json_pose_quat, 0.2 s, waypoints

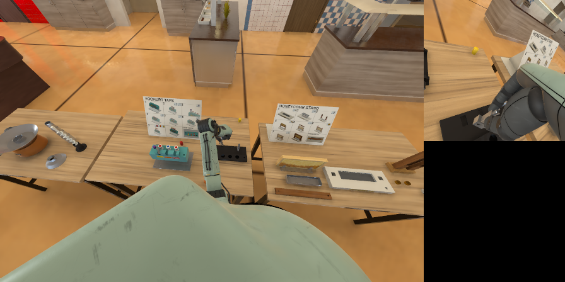R 445 450 157, 1 0 -100, 100 -1 1, 0, tips 20 45 148, 22 70 149, 8 54 76, -14 51 68. Base. Head 53 55. Camera 73 58 902, 34 46 -82, 80 -60 0
{"arm": {"position": [0.445, 0.450, 0.157], "rotation": [0.002, 0.710, 0.704, 0.002], "gripper": 0.000, "thumb": [0.020, 0.045, 0.148], "index": [0.022, 0.070, 0.149], "middle": [0.008, 0.054, 0.076], "ring": [-0.014, 0.051, 0.068]}, "base": [0.000, 0.000, 0.000], "head": [0.926, 0.960]}

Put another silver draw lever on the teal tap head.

{"arm": {"position": [0.424, 0.458, 0.171], "rotation": [0.002, 0.649, 0.761, 0.004], "thumb": [0.022, 0.062, 0.142], "index": [0.024, 0.054, 0.143], "middle": [0.008, 0.053, 0.076], "ring": [-0.014, 0.050, 0.068]}, "head": [0.924, 0.960]}
